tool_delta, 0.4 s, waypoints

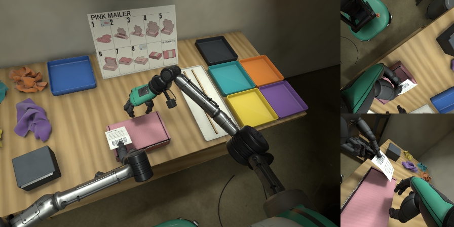R -27 711 438, 0 100 0, -97 0 -23, 43, tips 15 18 124, 24 76 125, 6 76 125, -10 40 66, -21 39 60. L -82 696 288, -39 37 84, -15 -93 34, 0, tips 15 -41 124, 23 -51 125, 7 -51 125, -10 -43 56, -22 -42 51. Base. Camera 1654, 11 84 53, 99 -13 0

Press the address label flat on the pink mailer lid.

Rt500500500i500500500m500500500r500500500l500500500 L442498498500498500501t502482492i498510495m498509495r500500500l500500500 B500500500
